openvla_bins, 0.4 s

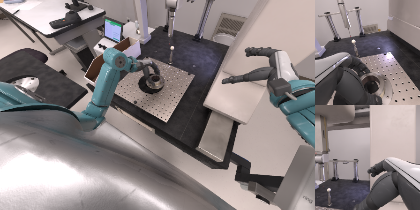R 249 -119 325, -39 -32 86, 63 -78 -1, 96, tips 15 -12 123, 21 106 124, 4 106 125. L -12 -141 555, 49 58 65, -33 82 -48, 59, tips 15 -10 125, 21 -84 125, 3 -84 125. Camera 547, 0 -50 -86

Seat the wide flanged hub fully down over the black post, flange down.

128 128 128 128 128 128 255 128 128 128 128 128 128 128 128 128 109 96 149 128 118 110 118 128 128 128 128 128 128 128 128 128
